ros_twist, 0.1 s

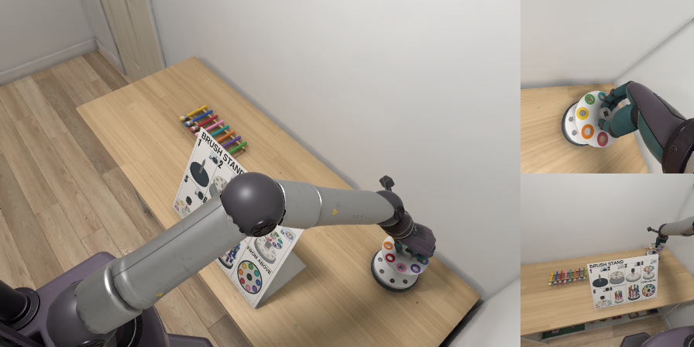R 736 -246 971, 1 -1 -100, 72 -69 1, 20, tips 15 29 124, 24 63 125, 5 65 125, -10 43 56, -22 42 51. Base. Camera 169 -339 1836, 39 48 -79, 78 -63 0

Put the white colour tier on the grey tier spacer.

twist: {linear: {x: 0.000, y: 0.000, z: 0.000}, angular: {x: 0.00, y: 0.00, z: 0.00}}
gripper: {position: 0.005}
thumb: {thumb_x: 0.000, thumb_y: 0.000, thumb_z: 0.000}
index: {index_x: 0.000, index_y: 0.000, index_z: 0.000}
middle: {middle_x: 0.000, middle_y: 0.000, middle_z: 0.000}
ring: {ring_x: 0.000, ring_y: 0.000, ring_z: 0.000}
little: {little_x: 0.000, little_y: 0.000, little_z: 0.000}
cmd_vel: {linear: {x: 0.000, y: 0.000}, angular: {z: 0.00}}
